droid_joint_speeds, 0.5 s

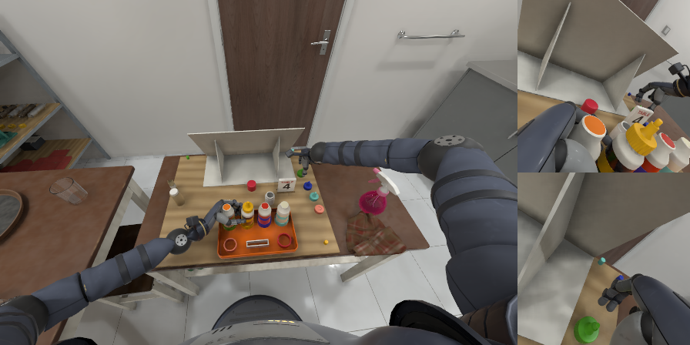R joints 79 35 -117 72 46 -38 79, 661 -254 63, 0 0 -100, 99 -14 0, 56, tips 15 11 124, 24 82 125, 7 82 125, -10 40 66, -21 39 59. L joints 21 43 -67 100 98 5 19, 450 25 89, 1 -93 -36, -100 -1 0, 31, tips 16 -15 124, 21 -63 125, 3 -61 125, -12 -54 120, -28 -59 109. Torso joints 744. Base. Camera 126 -6 700, 63 -6 -77, -9 -100 0

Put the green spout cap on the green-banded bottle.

[-0.15, -0.08, 0.03, -0.18, -0.07, 0.09, 0.03, 0.42, 0.000, 0.000, 0.000, 0.000, 0.000, 0.000, 0.000, 0.000, 0.000, 0.000, 0.000, 0.000, 0.000, 0.000, 0.000, 0.00, 0.00, 0.00, 0.00, 0.00, 0.00, 0.00, 0.82, 0.000, 0.000, 0.000, 0.000, 0.000, 0.000, 0.000, 0.000, 0.000, 0.000, 0.000, 0.000, 0.000, 0.000, 0.000, 0.000, 0.000, 0.000, 0.000]
